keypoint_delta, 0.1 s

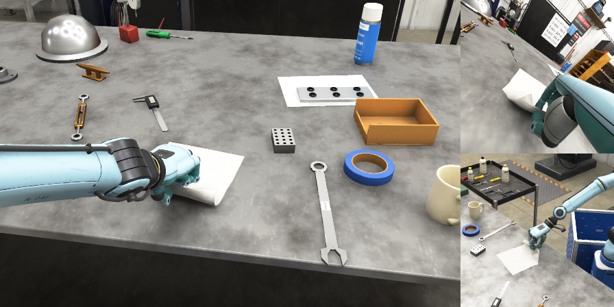R -119 572 674, 9 97 24, 34 -26 91, 0, tips 21 45 128, 23 61 130, 8 53 75, -12 51 66, -26 50 60. Camera 1500, 0 58 82, 100 0 0

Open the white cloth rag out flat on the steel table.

R500502499500500500500500500t503520487i505480485m500500500r500500500l501500500
